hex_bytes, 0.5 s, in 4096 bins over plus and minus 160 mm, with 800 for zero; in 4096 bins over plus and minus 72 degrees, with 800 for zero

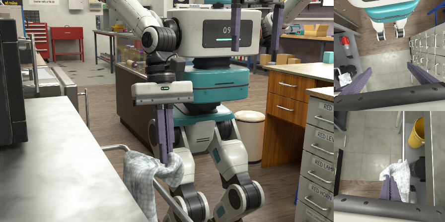R 1 297 703, 7 96 -25, -96 0 -29, 2. L 258 77 1011, 0 100 0, 92 0 39, 128. Camera 1091, 0 26 97, 100 -1 0

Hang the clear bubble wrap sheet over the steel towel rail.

7937F7986800800800FFF800800800800800800000
